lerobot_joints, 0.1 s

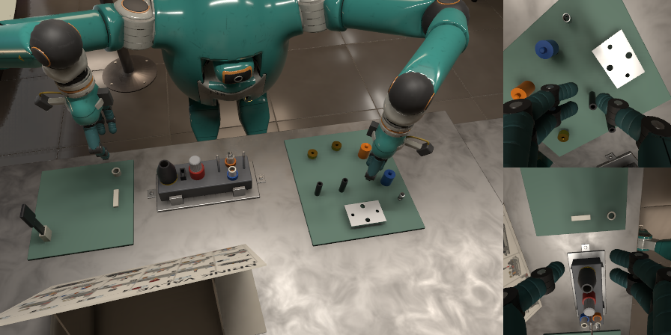R joints 118 87 -56 105 114 -112 -127, 446 -292 206, 0 1 -100, -100 1 0, 48, tips 0 -33 146, 12 32 146, -12 32 147. L joints 123 77 -80 93 -73 95 6, 537 266 112, -2 -1 -100, 79 -62 -1, 18, tips 0 18 146, 12 -18 146, -12 -17 147. Torso joints 377. Base. Camera 979 -81 821, -56 9 -82, 16 99 1
{"right_j1.pos": 118.3, "right_j2.pos": 87.1, "right_j3.pos": -56.2, "right_j4.pos": 105.3, "right_j5.pos": 113.5, "right_j6.pos": -112.2, "right_j7.pos": -126.7, "right_grip.pos": 38, "right_thumb_x.pos": 0.0, "right_thumb_y.pos": -33.0, "right_thumb_z.pos": 145.5, "right_index_x.pos": 11.5, "right_index_y.pos": 31.8, "right_index_z.pos": 146.5, "right_middle_x.pos": -11.5, "right_middle_y.pos": 32.1, "right_middle_z.pos": 146.9, "left_j1.pos": 123.1, "left_j2.pos": 76.6, "left_j3.pos": -80.4, "left_j4.pos": 92.8, "left_j5.pos": -73.0, "left_j6.pos": 95.3, "left_j7.pos": 6.1, "left_grip.pos": 14, "left_thumb_x.pos": 0.0, "left_thumb_y.pos": 18.0, "left_thumb_z.pos": 145.8, "left_index_x.pos": 11.5, "left_index_y.pos": -17.6, "left_index_z.pos": 146.4, "left_middle_x.pos": -11.5, "left_middle_y.pos": -17.1, "left_middle_z.pos": 146.7, "t1.pos": 377.0, "forward.pos": 0.0, "left.pos": 0.0, "turn_left.pos": 0.0}

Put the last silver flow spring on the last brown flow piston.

{"right_j1.pos": 118.4, "right_j2.pos": 87.0, "right_j3.pos": -56.2, "right_j4.pos": 105.3, "right_j5.pos": 113.5, "right_j6.pos": -112.2, "right_j7.pos": -126.7, "right_grip.pos": 38, "right_thumb_x.pos": 0.0, "right_thumb_y.pos": -33.2, "right_thumb_z.pos": 145.5, "right_index_x.pos": 11.5, "right_index_y.pos": 31.2, "right_index_z.pos": 146.4, "right_middle_x.pos": -11.5, "right_middle_y.pos": 31.9, "right_middle_z.pos": 146.9, "left_j1.pos": 121.5, "left_j2.pos": 78.4, "left_j3.pos": -80.2, "left_j4.pos": 90.1, "left_j5.pos": -74.5, "left_j6.pos": 95.4, "left_j7.pos": -2.1, "left_grip.pos": 14, "left_thumb_x.pos": 0.0, "left_thumb_y.pos": 17.7, "left_thumb_z.pos": 145.7, "left_index_x.pos": 11.5, "left_index_y.pos": -17.9, "left_index_z.pos": 146.8, "left_middle_x.pos": -11.5, "left_middle_y.pos": -17.5, "left_middle_z.pos": 146.3, "t1.pos": 377.0, "forward.pos": -0.2, "left.pos": 0.1, "turn_left.pos": 0.0}
